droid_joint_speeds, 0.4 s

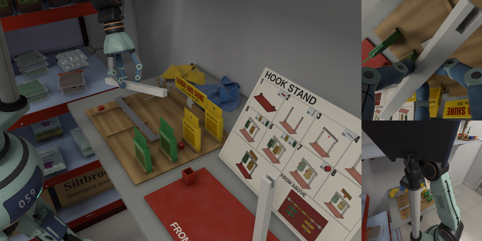R joints -65 20 111 -31 59 15, 239 337 200, 23 -28 -93, 37 91 -18, 25, tips 0 -18 147, 17 12 147, -19 12 148. Torso joints 280. Base. Camera 641 -471 672, -23 78 -58, 97 25 -4

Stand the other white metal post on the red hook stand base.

[0.05, -0.07, -0.04, -0.17, 0.20, -0.69, 0.93, 0.000, 0.000, 0.000, 0.000, 0.000, 0.000, 0.000, 0.000, 0.000, 0.000, 0.000, 0.000, 0.000]
